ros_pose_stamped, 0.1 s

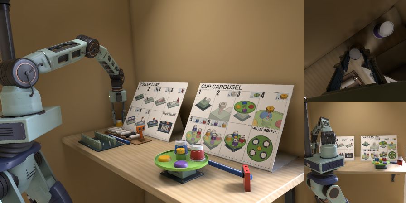R 239 656 846, -6 13 -99, 93 37 -1, 39. Base. Camera 576 -923 1171, -8 99 -14, 100 7 -7
pose: {position: {x: 0.2393, y: 0.6558, z: 0.8456}, orientation: {x: -0.558, y: -0.827, z: -0.035, w: 0.060}}
gripper: {position: 0.0389}
base: {forward: 0.0000, left: 0.0000, turn_left: 0.000}

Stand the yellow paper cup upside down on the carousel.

pose: {position: {x: 0.2403, y: 0.6558, z: 0.8606}, orientation: {x: -0.558, y: -0.827, z: -0.035, w: 0.060}}
gripper: {position: 0.0382}
base: {forward: -0.0001, left: -0.0001, turn_left: 0.000}
